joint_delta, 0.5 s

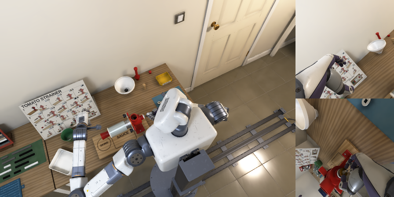R joints 11 32 -49 109 64 -41 120, 397 46 955, 4 100 6, 26 5 -96, 12, tips 16 27 107, 18 64 108, 6 45 64, -10 42 58, -22 41 52. L joints -37 67 35 125 61 -38 14, 479 402 1122, 37 -8 -93, -91 19 -37, 73, tips 15 -3 125, 24 -91 126, 6 -91 125, -10 -40 66, -22 -39 59. Torso joints 841. Base. Camera -215 212 2270, 48 -16 -86, -43 -90 -7

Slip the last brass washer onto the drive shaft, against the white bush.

R501494498497494499504498t500501499i500499500m500499500r500500500l500500500 Li500500500m500500500r500500499l501500500 B500500500
